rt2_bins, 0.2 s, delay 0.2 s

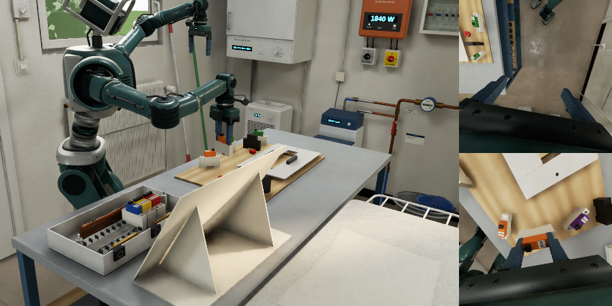R 482 -240 149, 0 0 -100, 55 -84 0, 44. L 447 343 392, 0 0 -100, -57 82 0, 110. Base. Camera 249 -1694 624, 16 93 -34, 99 -16 4

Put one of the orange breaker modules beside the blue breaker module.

0 103 100 128 128 127 132 182 128 128 128 128 128 128 0 128 128 128
